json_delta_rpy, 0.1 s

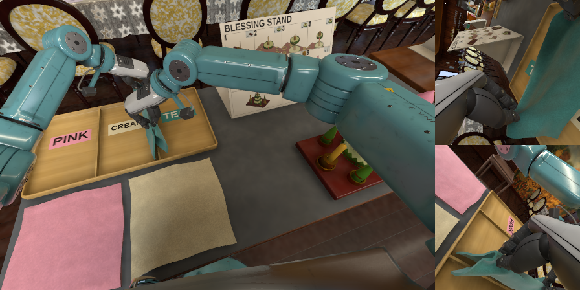R 519 132 126, 18 11 -98, 3 99 12, 0, tips 14 37 125, 21 52 126, 5 51 126. L 689 164 125, 43 9 -90, -20 98 0, 0, tips 16 -37 125, 23 -51 126, 4 -49 126. Base. Head -8 55. Camera 157 -10 507, 57 -8 -82, -14 -99 0

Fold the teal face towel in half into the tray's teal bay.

{"right": {"position": {"x": 1.1, "y": -7.6, "z": -0.6}}, "left": {"position": {"x": 1.0, "y": -7.8, "z": -0.1}}}
